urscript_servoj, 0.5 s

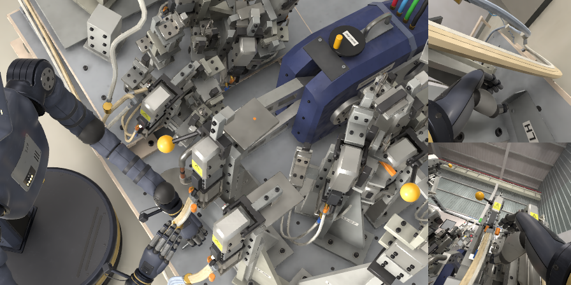R joints 35 42 -73 86 -146 -58 -155, 502 -48 430, 38 92 -7, 13 3 99, 76, tips 15 1 124, 21 92 125, 4 93 125, -12 93 121, -28 94 107. L joints 16 6 -32 62 22 -30 -29, 543 53 76, 21 8 -97, -69 72 -9, 35, tips 15 -22 125, 21 -72 125, 4 -72 125, -12 -73 122, -28 -75 109. Torso joints 510. Camera 694 -549 2157, -6 42 -91, 98 19 2
servoj([0.6167, 0.7250, -1.2757, 1.5037, -2.5491, -1.0061, -2.6989]) # right
rq_move(53) # right
set_thumb([0.015, 0.001, 0.124]) # right
set_index([0.021, 0.092, 0.125]) # right
set_middle([0.004, 0.093, 0.125]) # right
set_ring([-0.012, 0.093, 0.121]) # right
set_little([-0.028, 0.094, 0.107]) # right
servoj([0.2800, 0.0975, -0.5633, 1.0797, 0.3799, -0.5248, -0.5043]) # left
rq_move(161) # left
set_thumb([0.015, -0.022, 0.125]) # left
set_index([0.021, -0.072, 0.125]) # left
set_middle([0.004, -0.072, 0.125]) # left
set_ring([-0.012, -0.073, 0.122]) # left
set_little([-0.028, -0.075, 0.109]) # left
set_torso([0.510])

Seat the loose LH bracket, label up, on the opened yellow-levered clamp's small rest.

set_thumb([0.015, 0.002, 0.124]) # right
set_middle([0.004, 0.092, 0.125]) # right
set_little([-0.028, 0.095, 0.108]) # right
servoj([0.4049, 0.0606, -0.6948, 0.7480, 0.6506, -0.3212, -0.6914]) # left
set_index([0.021, -0.072, 0.126]) # left
